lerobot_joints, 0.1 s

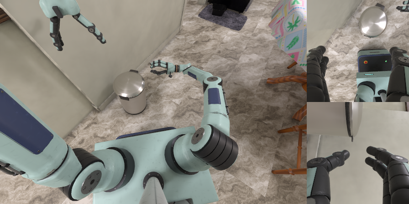R joints 40 96 48 44 -8 85 -148, 741 -133 379, 19 98 0, 0 0 100, 40, tips 0 -32 177, 15 30 178, -15 30 178. L joints -33 21 -25 80 -43 102 69, 566 216 802, 0 0 -100, 0 -100 0, 152, tips 0 92 177, 15 -91 178, -15 -91 178. Torso joints 100. Camera 33 -11 1166, 45 -8 -89, -17 -98 0
{"right_j1.pos": 40.2, "right_j2.pos": 96.3, "right_j3.pos": 47.9, "right_j4.pos": 43.7, "right_j5.pos": -8.3, "right_j6.pos": 85.4, "right_j7.pos": -148.2, "right_grip.pos": 26, "right_thumb_x.pos": 0.0, "right_thumb_y.pos": -32.0, "right_thumb_z.pos": 176.9, "right_index_x.pos": 15.2, "right_index_y.pos": 30.3, "right_index_z.pos": 178.2, "right_middle_x.pos": -15.2, "right_middle_y.pos": 30.3, "right_middle_z.pos": 178.2, "left_j1.pos": -33.2, "left_j2.pos": 20.6, "left_j3.pos": -25.5, "left_j4.pos": 80.2, "left_j5.pos": -42.7, "left_j6.pos": 101.8, "left_j7.pos": 68.8, "left_grip.pos": 100, "left_thumb_x.pos": 0.0, "left_thumb_y.pos": 92.1, "left_thumb_z.pos": 176.6, "left_index_x.pos": 15.2, "left_index_y.pos": -90.6, "left_index_z.pos": 178.0, "left_middle_x.pos": -15.2, "left_middle_y.pos": -90.6, "left_middle_z.pos": 178.0, "t1.pos": 100.0}

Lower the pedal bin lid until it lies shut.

{"right_j1.pos": 41.5, "right_j2.pos": 94.9, "right_j3.pos": 47.7, "right_j4.pos": 45.2, "right_j5.pos": -8.6, "right_j6.pos": 86.3, "right_j7.pos": -148.3, "right_grip.pos": 31, "right_thumb_x.pos": 0.0, "right_thumb_y.pos": -37.4, "right_thumb_z.pos": 176.9, "right_index_x.pos": 15.2, "right_index_y.pos": 35.7, "right_index_z.pos": 178.2, "right_middle_x.pos": -15.2, "right_middle_y.pos": 35.7, "right_middle_z.pos": 178.2, "left_j1.pos": -33.2, "left_j2.pos": 20.6, "left_j3.pos": -25.5, "left_j4.pos": 80.2, "left_j5.pos": -42.7, "left_j6.pos": 101.7, "left_j7.pos": 68.8, "left_grip.pos": 100, "left_thumb_x.pos": 0.0, "left_thumb_y.pos": 92.1, "left_thumb_z.pos": 176.6, "left_index_x.pos": 15.2, "left_index_y.pos": -90.6, "left_index_z.pos": 178.0, "left_middle_x.pos": -15.2, "left_middle_y.pos": -90.6, "left_middle_z.pos": 178.0, "t1.pos": 100.0}
